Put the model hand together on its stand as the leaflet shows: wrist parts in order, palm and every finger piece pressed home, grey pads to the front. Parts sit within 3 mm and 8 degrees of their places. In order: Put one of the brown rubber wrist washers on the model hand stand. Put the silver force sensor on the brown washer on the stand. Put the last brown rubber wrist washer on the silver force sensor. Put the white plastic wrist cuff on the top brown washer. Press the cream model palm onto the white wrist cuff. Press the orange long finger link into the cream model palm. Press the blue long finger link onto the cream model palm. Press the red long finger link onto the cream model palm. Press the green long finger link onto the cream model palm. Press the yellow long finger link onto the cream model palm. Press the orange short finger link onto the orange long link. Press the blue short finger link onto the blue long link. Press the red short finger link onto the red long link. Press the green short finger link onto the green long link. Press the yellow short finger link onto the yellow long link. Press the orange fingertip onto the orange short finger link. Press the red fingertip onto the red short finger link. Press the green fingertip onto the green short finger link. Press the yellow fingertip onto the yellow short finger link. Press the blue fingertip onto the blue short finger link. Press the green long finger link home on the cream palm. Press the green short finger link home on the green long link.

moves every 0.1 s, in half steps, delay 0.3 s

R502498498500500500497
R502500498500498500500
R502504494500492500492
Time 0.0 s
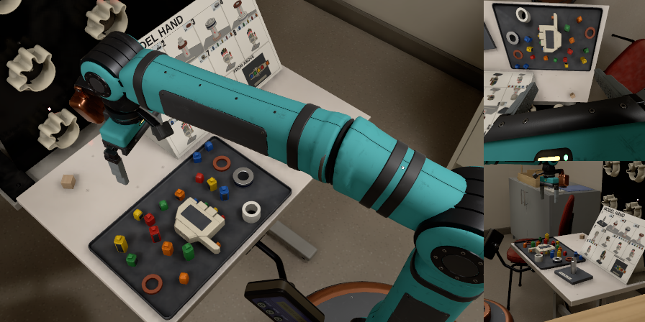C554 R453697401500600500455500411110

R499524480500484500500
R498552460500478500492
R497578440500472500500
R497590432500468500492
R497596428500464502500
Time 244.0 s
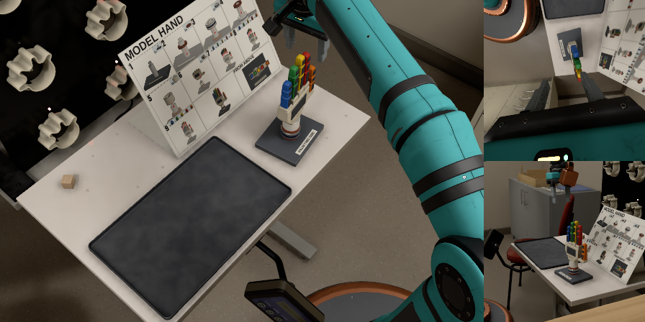C554 R533679451510599514417500556060

done
